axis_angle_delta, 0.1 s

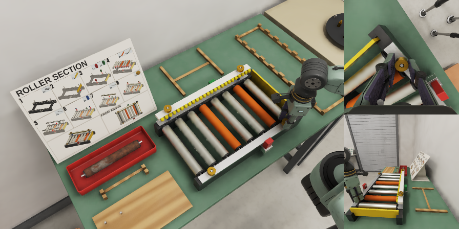R 476 -133 940, 0 0 -100, -78 62 0, 27. Base. Camera 236 486 1815, 46 -29 -84, -55 -84 -2

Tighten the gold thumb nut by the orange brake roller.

rotation: -0.08 0.03 -1.00 0.2; gripper: 3.6
base: 0.0 0.0 0.0
